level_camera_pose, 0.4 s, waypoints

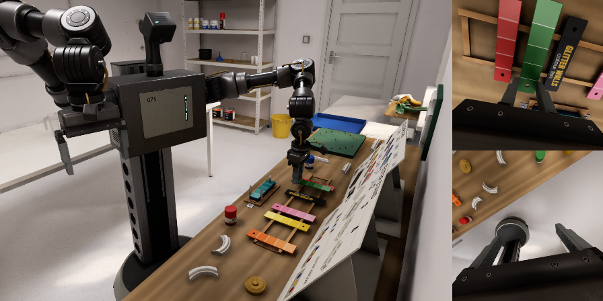R -285 288 610, 0 100 0, -77 0 -63, 110. L 278 575 1049, 0 100 -1, -55 0 -83, 35. Base. Camera 622, 0 40 92, 100 0 0
R429572403500600500423500437110 L569644512500600499445500417035 B500500500

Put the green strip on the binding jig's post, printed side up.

L562635512500600500417500445022
